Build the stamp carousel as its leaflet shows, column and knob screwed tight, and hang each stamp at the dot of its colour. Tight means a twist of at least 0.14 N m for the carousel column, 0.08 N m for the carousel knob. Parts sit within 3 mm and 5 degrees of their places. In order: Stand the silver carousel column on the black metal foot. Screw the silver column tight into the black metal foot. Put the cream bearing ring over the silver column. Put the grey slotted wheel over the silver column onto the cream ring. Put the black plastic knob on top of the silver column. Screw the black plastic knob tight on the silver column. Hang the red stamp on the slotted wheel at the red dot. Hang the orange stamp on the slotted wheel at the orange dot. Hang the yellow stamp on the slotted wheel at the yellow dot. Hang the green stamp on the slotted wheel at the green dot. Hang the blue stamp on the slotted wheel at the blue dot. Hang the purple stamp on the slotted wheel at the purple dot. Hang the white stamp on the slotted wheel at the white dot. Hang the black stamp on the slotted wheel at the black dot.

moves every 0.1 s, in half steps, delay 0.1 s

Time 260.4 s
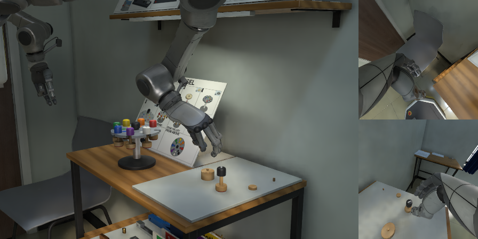C513 R519577505536591519561493421033t515526634i526575636m507576636r489544571e509474462 L382560612537586463537451421049t513482634i526416636m507416636r489457572e302456623

R511504487
hold
hold
hold
R508520503t500498500i500503500m500502500
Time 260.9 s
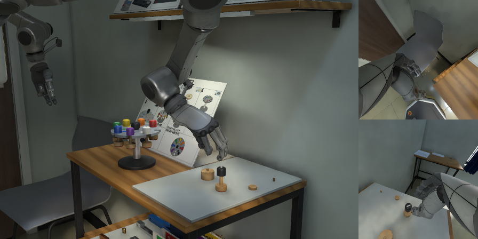C513 R521578503536591519561493421033t515526634i526575636m507576636r489544571e509475459 L382560612537586463537451421049t513482634i526416636m507416636r489457572e302456623

R518540506t499495500i500505500m500505500
R519548508
R515544507
R512536505
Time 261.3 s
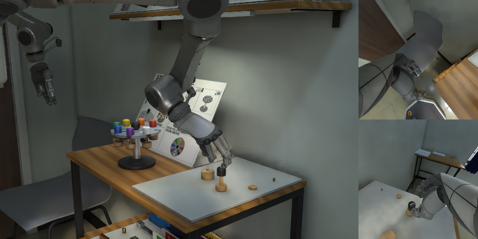C513 R524585504536591519560493421041t514522634i526579636m507580636r489544571e509480461 L382560612537586463537451421049t513482634i526416636m507416636r489457572e302456623

R508524503
R504512498
R502502498
hold
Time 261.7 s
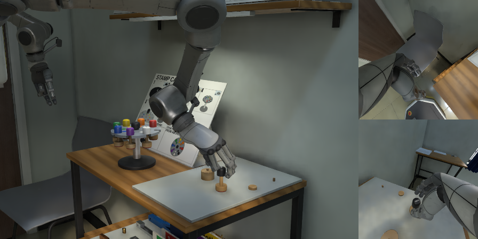C513 R527591505536591519560493421043t514521634i526580636m507581636r489544571e508485463 L382560612537586463537451421049t513482634i526416636m507416636r489457572e302456623

hold
Rt501504500i500496500m500497500
Rt501507500i500493500m500494500
Rt502510500i500490500m500491500
Rt502511500i500489500m500489500
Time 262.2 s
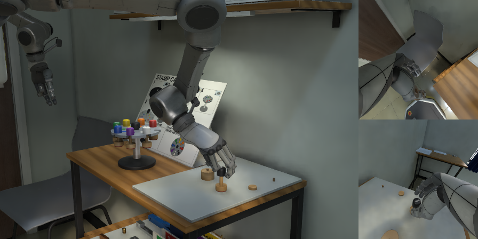C513 R527591505536591519561493421036t514525634i526576636m507578636r489544571e508484463 L382560612537586463537451421049t513482634i526416636m507416636r489457572e302456623

Rt502511500i500493499m500489499
Rt501504500i500493499m500494499
Rt500502499i499497499m500498499
Rt501508497i499495499m500497498r500500499
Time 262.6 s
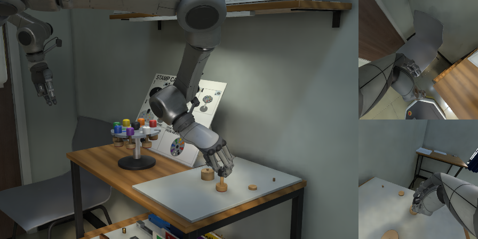C513 R527591505536591519561493421019t516533635i526567636m507568636r489544571e508484463 L382560612537586463537451421049t513482634i526416636m507416636r489457572e302456623

Rt501514495i499494498m500495497r500500497
Rt501516495m499494497
R498494498t501515496i499493498m499493498r500500497
R498470498500502502500t501514496r500500497e502474500
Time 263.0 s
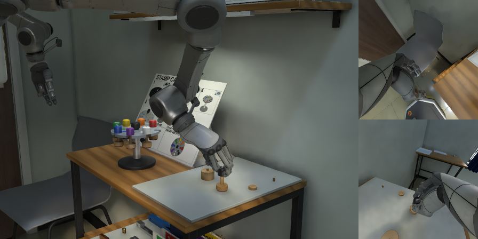C513 R527591505536591519561493421017t516534634i526565635m507568635r489544568e508484463 L382560612537586463537451421049t513482634i526416636m507416636r489457572e302456623

R500444500498500504500t501514496i498493498r500500497
R493422511497496506500t501513496m500492497r500500497
R481416528497492506500t501513496r500501497
R467436551496488504500t501513496r500501497
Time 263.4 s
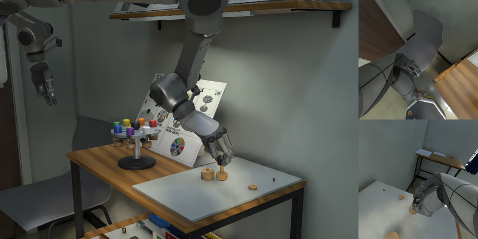C513 R526581506534592519561494421016t516534634i526565636m506568636r489544565e509476462 L382560612537586463537451421049t513482634i526416636m507416636r489457572e302456623

R453464572498482502500t501513496m500493497r500501497
R446486581498478502500t501513496r500501498
R442496583500476502500t500514496r500501498
R442500583502476500500t500514496r500502499
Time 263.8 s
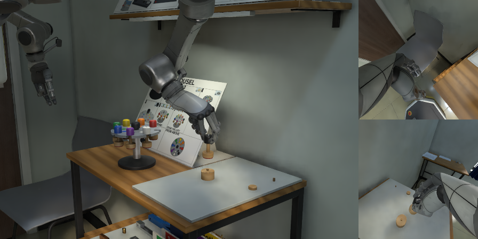C513 R517572521529593520571493430016t516534634i526565636m506568635r489545561e507471471 L382560612537586463537451421049t513482634i526416636m507416636r489457572e302456623

R444500581502476500500t500514496
R444500581500476500500t500514496
R444500581500476500500t500514496
R447500579502476500500t500514496
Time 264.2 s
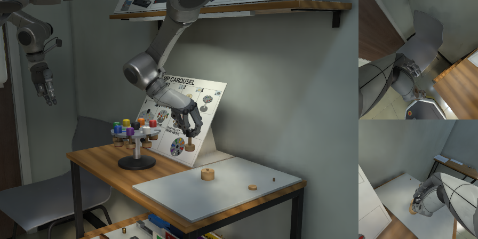C513 R505572539525594525582494443016t516534634i526565636m506568635r489547560e502473485 L382560612537586463537451421049t513482634i526416636m507416636r489457572e302456623

R449500576502478500500t500514496
R454500566502480500500t500514496
R461498555502482500500t500514496
R470498541502486500500t500514496
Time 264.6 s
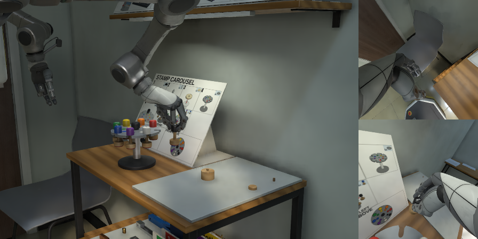C513 R494572556520594529590493457016t516534634i526565636m506568635r489547560e495475497 L382560612537586463537451421049t513482634i526416636m507416636r489457572e302456623

R479498530500490500500t500514496
R489498515t500514496
R494498503502498500500t499514496
Rt499514496
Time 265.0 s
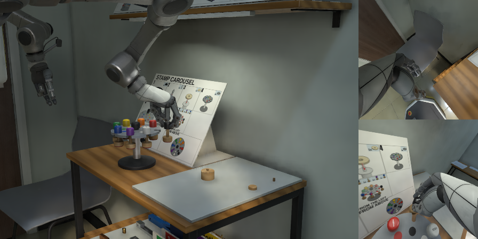C513 R489572564518594530593493464016t516534634i526565636m506568635r489547560e492475502 L382560612537586463537451421049t513482634i526416636m507416636r489457572e302456623

Rt499514496
R500498498t499514496
Rt499514496
R496498498t499514496
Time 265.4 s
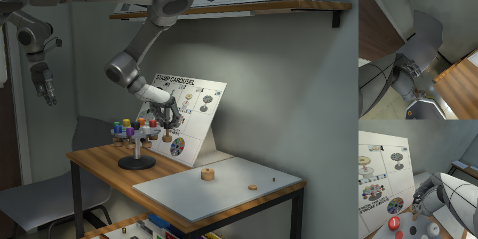C513 R489572564518593531593494464016t516534634i526565635m506568635r489547560e492475502 L382560612537586463537451421049t513482634i526416636m507416636r489457572e302456623

R486498497t499514496
R478500498t499514496
R474500500t499514496
R472500501t499514496
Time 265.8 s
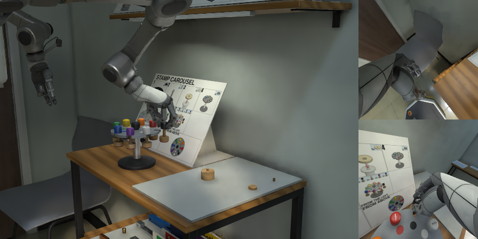C513 R486572564518593531593494464016t516534634i526565635m506568635r489547560e491476503 L382560612537586463537451421049t513482634i526416636m507416636r489457572e302456623

R472500501t499514496
R474500502t499514496
R480504500t498514496
R486506501t498514496
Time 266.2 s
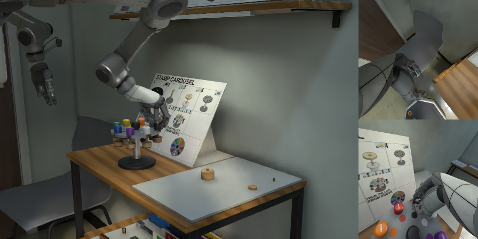C513 R480573565518593531593494464016t516534634i526565635m506568635r489547560e489477506 L382560612537586463537451421049t513482634i526416636m507416636r489457572e302456623

R492504499t498514496
Rt498514496
Rt498514496
Rt498514496i499493498
Rt498510497i499495499m500495499
Rt499504499i500498499m500498499
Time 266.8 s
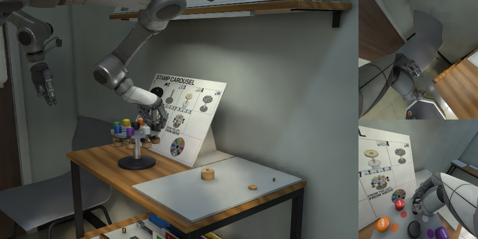C513 R479574566518593531593494464016t516534634i526565635m506568635r489547560e488478507 L382560612537586463537451421049t513482634i526416636m507416636r489457572e302456623

Rt500499500i500501500m500501500
hold
Rt500499500i500501500m500501500
R500500496i500501500m500501500
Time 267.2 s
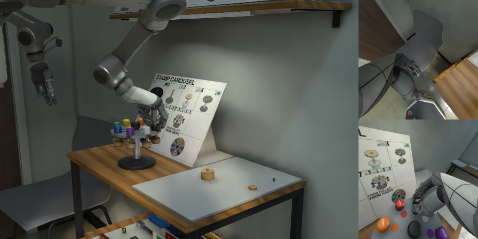C513 R479574566518593531593494464019t516532634i526566636m506569635r489547560e488478508 L382560612537586463537451421049t513482634i526416636m507416636r489457572e302456623

Rt500497500i500503500m500503500
Rt499493500i500508500m500508500r500499503
Rm500509500r500497507
Rt499497500r500497507
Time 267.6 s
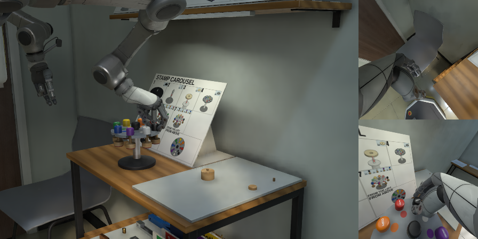C513 R479574566518593531593494464025t515529634i526570636m506572635r489547561e488478507 L382560612537586463537451421049t513482634i526416636m507416636r489457572e302456623

Rm501500500r500498507
Rm500498500
R498494498r500500503
R498470496m500499500
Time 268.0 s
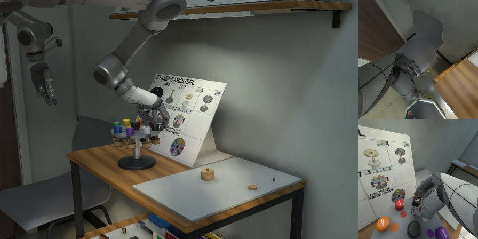C513 R479574566518593531593494464034t515526634i526575636m507577635r489544570e488478507 L382560612537586463537451421049t513482634i526416636m507416636r489457572e302456623

R499446486r500500501
R500446452500506498500
R500462418502510498500
R499474400502512498500
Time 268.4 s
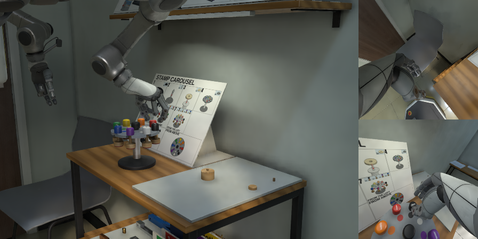C513 R479566562519593531593493463033t515526634i526575636m507576635r489544571e490471505 L382560612537585463537450421049t513482634i526416636m507416636r489457572e302456623

R500482396502514498500
R500484394500516498500
R500486396500514498500
R499486403500514498500
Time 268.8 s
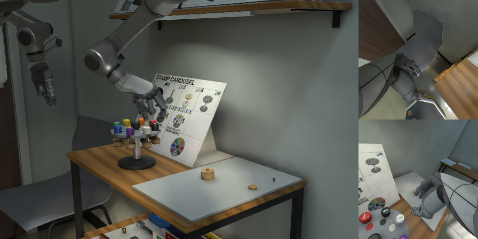C513 R479561540523592531589493454033t515526634i526575636m507576635r489544571e496468495 L382560612537586463537451421049t513482634i526416636m507416636r489457572e302456623

R498488413500512498500e515488471
R499490428500510498500e505482484
R499492446500508500500e498472496
R499496470
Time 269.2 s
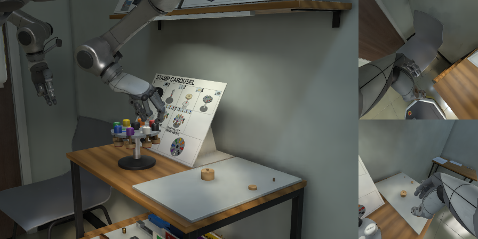C513 R478558522527591531585493447033t515526634i526575636m507576635r489544571e500465488 L382560612537586463537451421049t513482634i526416636m507416636r489457572e302456623

R499498488498502500500
hold
hold
hold
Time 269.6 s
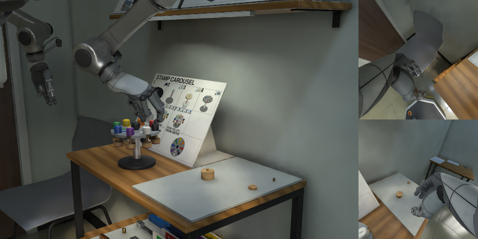C513 R478558519527592530584493446033t515526634i526575636m507576635r489544571e500463488 L382560612537586463537451421049t513482634i526416636m507416636r489457572e302456623

hold
hold
hold
hold
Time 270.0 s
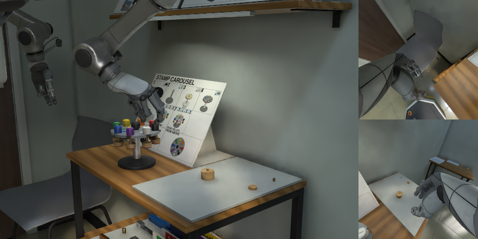C513 R478558518527592529584493446033t515526634i526575636m507576635r489544571e500463488 L382560612537586463537451421049t513482634i526416636m507416636r489457572e302456623

hold
hold
hold
hold
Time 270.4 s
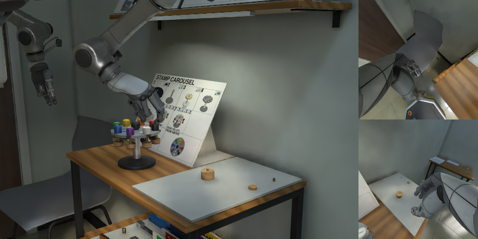C513 R478558519527592529584493446033t515526634i526575636m507576635r489544571e500463488 L382560612537586463537451421049t513482634i526416636m507416636r489457572e302456623

done
